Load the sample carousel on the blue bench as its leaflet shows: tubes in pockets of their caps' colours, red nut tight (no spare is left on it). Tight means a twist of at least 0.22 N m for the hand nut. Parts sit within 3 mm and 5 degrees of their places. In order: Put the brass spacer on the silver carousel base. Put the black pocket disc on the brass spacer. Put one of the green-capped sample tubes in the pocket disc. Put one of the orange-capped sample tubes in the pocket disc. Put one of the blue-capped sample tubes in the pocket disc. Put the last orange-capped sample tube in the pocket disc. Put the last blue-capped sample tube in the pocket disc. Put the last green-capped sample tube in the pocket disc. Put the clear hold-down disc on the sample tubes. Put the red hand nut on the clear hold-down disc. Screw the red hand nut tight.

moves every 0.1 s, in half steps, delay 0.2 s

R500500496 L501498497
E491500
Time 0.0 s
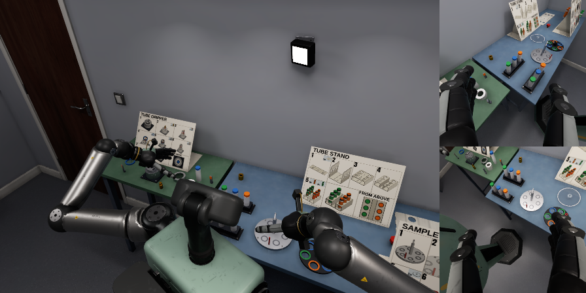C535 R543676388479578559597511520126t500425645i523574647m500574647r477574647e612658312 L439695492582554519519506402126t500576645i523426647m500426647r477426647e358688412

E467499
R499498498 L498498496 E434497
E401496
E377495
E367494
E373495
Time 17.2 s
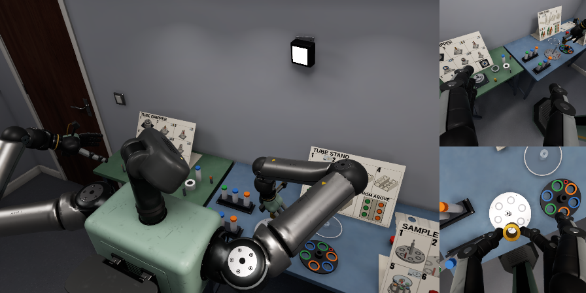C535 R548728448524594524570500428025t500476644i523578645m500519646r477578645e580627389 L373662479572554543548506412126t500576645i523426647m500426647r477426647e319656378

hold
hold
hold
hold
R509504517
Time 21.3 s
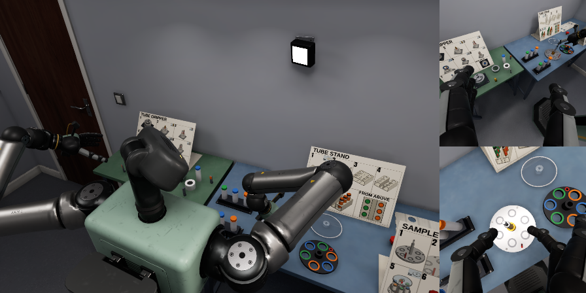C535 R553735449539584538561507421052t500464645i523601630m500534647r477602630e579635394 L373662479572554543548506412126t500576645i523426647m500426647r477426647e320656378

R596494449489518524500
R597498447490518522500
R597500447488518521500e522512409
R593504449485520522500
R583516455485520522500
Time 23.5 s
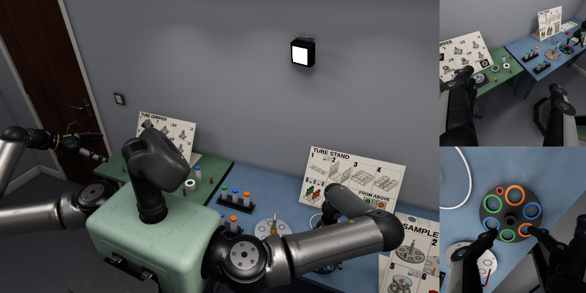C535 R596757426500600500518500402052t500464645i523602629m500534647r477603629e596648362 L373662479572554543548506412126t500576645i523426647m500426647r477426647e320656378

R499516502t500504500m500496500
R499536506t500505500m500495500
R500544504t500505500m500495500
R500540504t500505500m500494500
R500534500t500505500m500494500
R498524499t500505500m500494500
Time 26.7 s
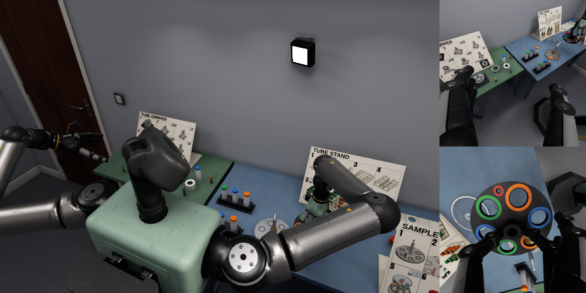C535 R587733438500600500421500438025t500477645i523577645m500520647r477582643e594638367 L373662479572554543548506412126t500576645i523426647m500426647r477426647e320656378

R457492547500576500500e475488557
R455494550502574501500e474496559
R453498551501574503500e472498558
R453498551501574503500e466494559
R455498548500572500500e467500555
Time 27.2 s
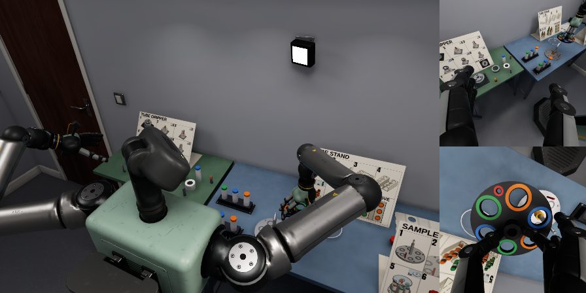C535 R575730451500600500400500504025t500477645i523577645m500520647r477578645e588634381 L373662479572554543548506412126t500576645i523426647m500426647r477426647e320656378

R457496547500568500500e469508551
R466498536502554501500e473500540
R477498524502536501500e478490527
R491496508502518501500e488492514
R497496501
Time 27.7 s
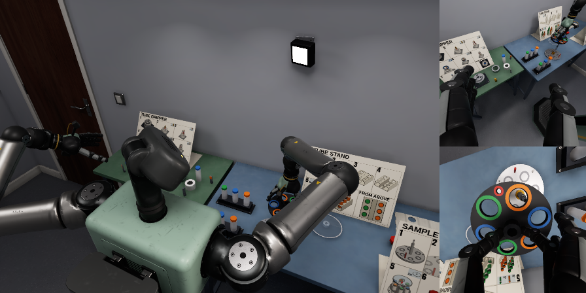C535 R564730464500600500419500559025t500477645i523577645m500520647r477578645e579634394 L373662479572554543548506412126t500576645i523426647m500426647r477426647e320656378

hold
R502498497500500500500
R498498495
R485498487
R469498478501498503500
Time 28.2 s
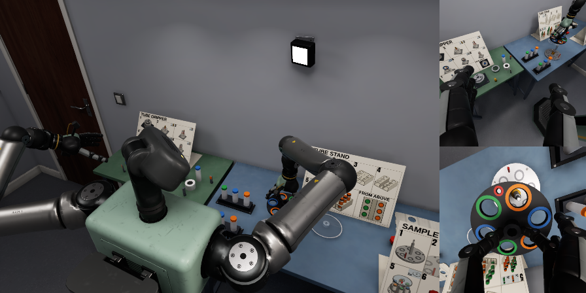C535 R563730464500600500423500563025t500477645i523577645m500520647r477578645e578633396 L373662479572554543548506412126t500576645i523426647m500426647r477426647e320656378

R458498472499498506500
R458500469
R467510477498498503500
R484524488
R494538494
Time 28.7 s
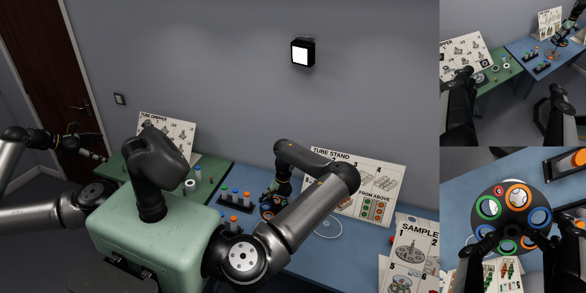C535 R554730459497600499422498562025t500477645i523577645m500520647r477578645e580634394 L373662479572554543548506412126t500576645i523426647m500426647r477426647e320656378

R500544496
R502546497
R502550497e496524511
R502552497e496526511
R501554498e496530511
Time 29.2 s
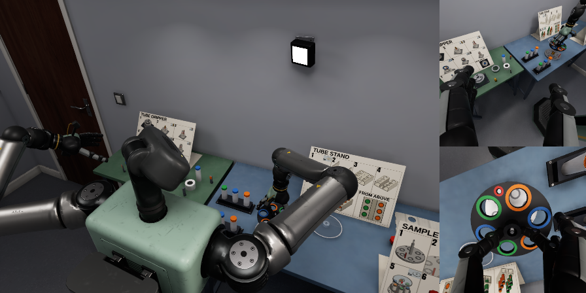C535 R553742458496600498422498562025t500477645i523577645m500520647r477578645e580639395 L373662479572554543548506412126t500576645i523426647m500426647r477426647e320656378

R501548498e497528510
R503540499e499524506
R504534498e496522507
R504528498e496516507
R503516499
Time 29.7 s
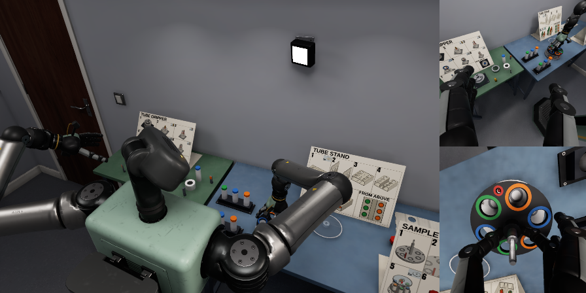C535 R553755458496600498422498562025t500477645i523577645m500520647r477578645e579647398 L373662479572554543548506412126t500576645i523426647m500426647r477426647e320656378

hold
hold
hold
R504500498500502500500t500508498m500486495
R504498498500504500500t500503500m500495499
Rt500499500m500501500
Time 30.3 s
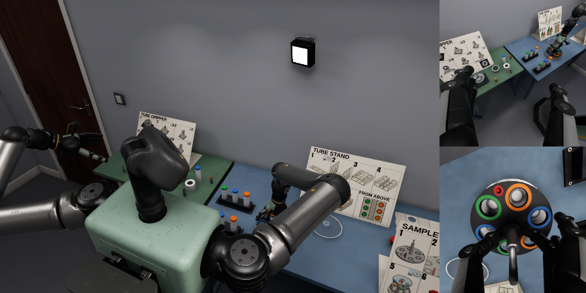C535 R553758458496600498421498562025t500477645i523577645m500520647r477578645e578649399 L373662479572554543548506412126t500576645i523426647m500426647r477426647e320656378

hold
R501496498t500499500
R501490498t500499500m500500499
R499474497t500497500i500502499m500503500r500502499
R500456496502498501500t500493499i500510495m500508499r500509495
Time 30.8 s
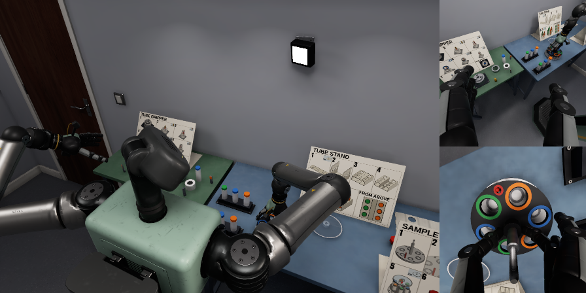C535 R553758458496600498423498563029t500475645i523577645m500522647r477578645e578649399 L373662479572554543548506412126t500576645i523426647m500426647r477426647e320656378

R500440496502482501500t500491500i500514493m500510500r500517491
R500432496504462500500t500494500i500517490m500507500r500515491
R499430497507444499500t500497500i500515490r500512492
R499436497507434499500i500511492m500501500r500509493e499448486
R494444499507428499500i500506495r500507494
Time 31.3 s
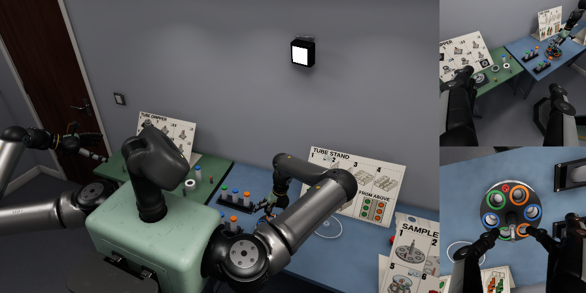C535 R553744458496600501412496547046t500467645i523593636m500531647r477593636e580641395 L373662479572554543548506412126t500576645i523426647m500426647r477426647e320656378

R488450500507426499500r500505496
R478458502508428498500i500501499
R470468504508428498500i500503497
R458480506508428498500e482474511
R449490508509430496500
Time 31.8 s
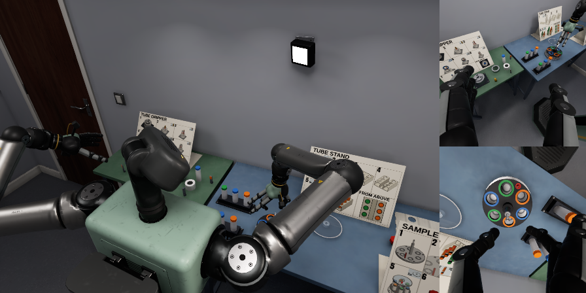C535 R549730459495600505402496481047t500467645i523600632m500532647r477603629e580630392 L373662479572554543548506412126t500576645i523426647m500426647r477426647e320656378

R444494510510428494500
R441498510510428494500
R441500510510428494500
R441498510508428493500e468484528
R439498511510428494500e464480528
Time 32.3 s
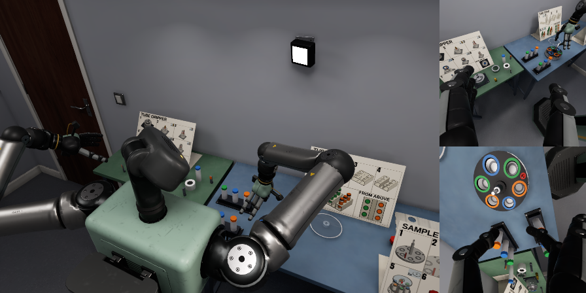C535 R535729462494599509435503424047t500467645i523600631m500532647r477603629e575625396 L373662479572554543548506412126t500576645i523426647m500426647r477426647e320656378

R440498509511430493500
R440498509511430493500
R440498509510428490500
R441498510510428490500
R440498512512428491500
